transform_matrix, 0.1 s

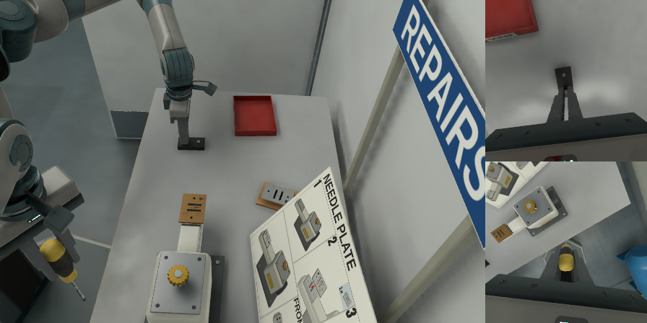R 397 -138 292, 0 0 -100, -42 -91 0, 29. L 371 411 33, 0 0 -100, 29 -96 0, 8. Base. Camera 724 -343 870, -15 64 -75, 96 27 4
right matrix: 0.905 -0.425 0.000 0.397 -0.425 -0.905 -0.001 -0.138 0.000 0.001 -1.000 0.292; gripper: 0.029
left matrix: 0.958 0.288 0.000 0.371 0.288 -0.958 0.000 0.411 0.000 0.000 -1.000 0.033; gripper: 0.008
base: 0.000 0.000 0.000

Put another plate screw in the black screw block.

right matrix: 0.905 -0.425 0.000 0.396 -0.425 -0.905 -0.001 -0.138 0.001 0.001 -1.000 0.292; gripper: 0.000
left matrix: 0.957 0.288 0.000 0.371 0.288 -0.957 0.000 0.411 0.000 0.000 -1.000 0.030; gripper: 0.005
